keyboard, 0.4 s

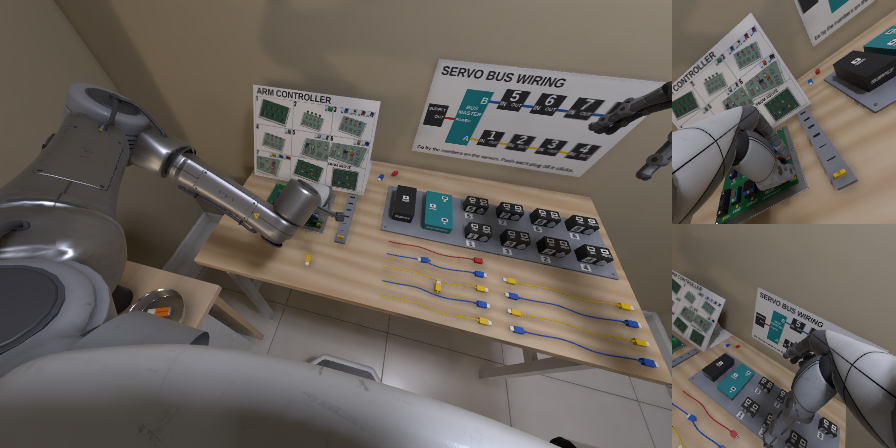R 485 263 349, -30 96 2, 8 0 100, 104, tips 9 -10 133, 25 112 135, 6 113 135, -11 113 131. L -35 579 445, 3 100 6, -20 6 -98, 4, tips 16 -36 134, 17 -65 135, 7 -47 73, -11 -44 66. Base. Head 14 54. Camera 652, 0 82 58, 100 0 0

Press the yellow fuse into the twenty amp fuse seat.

L> d34 f3 s34 i1 x1 middle 0 -1 4 ring 0 0 3
